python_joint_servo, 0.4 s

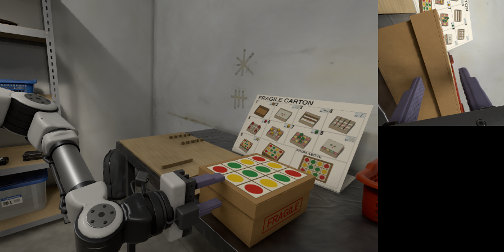R joints -13 72 108 89 22 -80 -17, 883 -298 84, 100 -4 0, 0 -1 100, 50. Torso joints 597. Base. Camera 615 -549 302, 58 78 -22, 81 -58 6
arm.servo_j([-0.225, 1.250, 1.885, 1.546, 0.384, -1.389, -0.298])
arm.gripper.move(0.050)
torso.move(0.597)
base.move(0.000, 0.000, 0.000)

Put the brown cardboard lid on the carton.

arm.servo_j([-0.260, 1.289, 1.818, 1.649, 0.254, -1.398, -0.199])
